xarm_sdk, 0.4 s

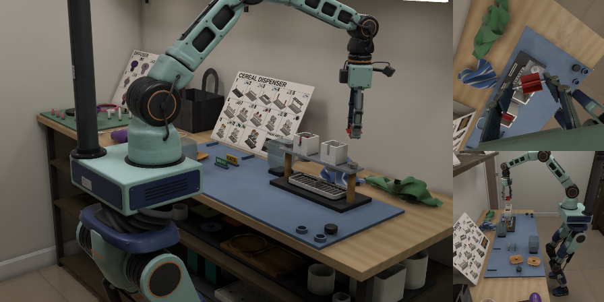R 586 -177 243, 0 0 -100, -70 -71 0, 71. Base. Camera -707 -1142 669, 62 73 -30, 76 -64 1
arm.set_servo_cartesian([585.9, -176.5, 242.6, 179.9, 0.2, -44.4])
arm.set_gripper_position(439)
base.move(0.0, 0.0, 0.0)

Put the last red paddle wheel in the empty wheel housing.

arm.set_servo_cartesian([582.7, -156.7, 242.1, 179.9, 0.1, -61.4])
arm.set_gripper_position(367)
base.move(0.0, 0.1, 0.0)
